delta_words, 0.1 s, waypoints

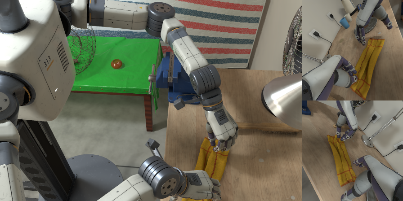R 87 784 339, -1 100 -1, 95 1 32, 96, tips 15 -13 123, 21 104 125, 4 106 125, -13 106 122, -28 103 103. L 172 784 496, 0 100 0, -51 0 86, 3, tips 15 -38 124, 21 -56 125, 4 -56 125, -12 -56 122, -28 -58 109. Base. Camera 1252, -3 75 66, 100 4 0

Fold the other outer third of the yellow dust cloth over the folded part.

R left 5 up 1 ccw 4t500500500i500501500m500500500r500500500l500501499 L left 3 up 1 near 1 cw 6 open 1t500500500i500500500m500500500r500500500l500500500 B500500500
